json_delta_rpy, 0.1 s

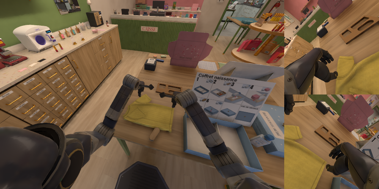R 540 -89 100, 5 -1 -100, 100 -1 5, 29, tips 15 25 124, 21 69 126, 4 69 126, -13 70 121, -28 72 109. L 583 150 100, 5 0 -100, -100 2 -5, 40, tips 15 -19 124, 21 -74 125, 4 -74 125, -12 -75 121, -27 -77 109. Base. Head 14 48. Camera 110 20 619, 65 17 -74, 25 -97 0

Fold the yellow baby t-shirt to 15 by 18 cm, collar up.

{"right": {"position": {"x": 4.7, "y": -0.7, "z": -10.8}, "rotation": {"roll": -0.1, "pitch": 0.7, "yaw": 0.0}}, "left": {"position": {"x": 8.8, "y": -4.5, "z": -9.6}, "rotation": {"roll": 0.4, "pitch": 0.7, "yaw": -0.1}, "grip": 0.41}}
